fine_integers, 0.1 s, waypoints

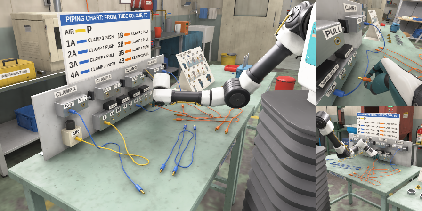R 503 -512 58, 41 -29 -87, -58 -81 0, 1, tips 15 36 124, 16 58 125, 7 45 63, -10 42 56, -22 42 51. Base. Camera 486 638 528, 0 -92 -38, -100 0 1
50332,-51206,5809,27545,-8851,7426,88,1531,3566,12398,1584,5783,12526,675,4525,6250,-1010,4228,5607,-2171,4164,5087,0,0,0

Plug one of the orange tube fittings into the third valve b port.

51511,-50696,5900,27572,-8802,7463,0,1607,4597,12058,1800,4670,12156,671,4471,6268,-1023,4249,5593,-2086,4076,5168,-9,-11,-1
